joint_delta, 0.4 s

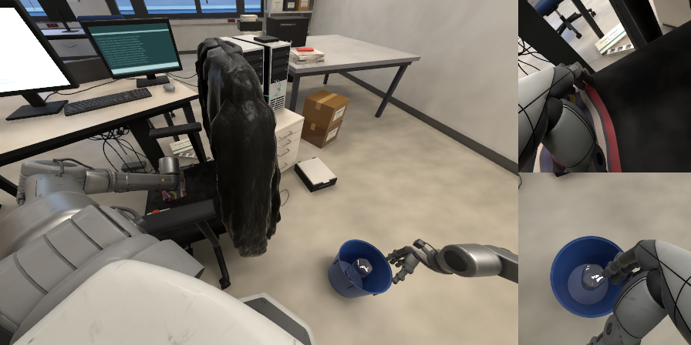R joints 63 62 -99 84 -90 35 -133, 540 -272 477, -44 27 -86, 88 -7 -47, 91, tips 10 -3 134, 25 105 136, 7 105 136, -11 105 132. L joints -1 77 -42 87 25 -46 106, 432 735 462, -1 -1 -100, -45 -89 1, 104, tips 6 39 114, 25 -142 111, 7 -143 112, -12 -143 108. Torso joints 477. Camera 122 43 1177, 59 37 -72, 53 -85 0

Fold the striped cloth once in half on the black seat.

R500500500500500500500501t500500500i500500500m500500500r500500500 L496495501501490498506500t500500500i500501501m500500500r500500500
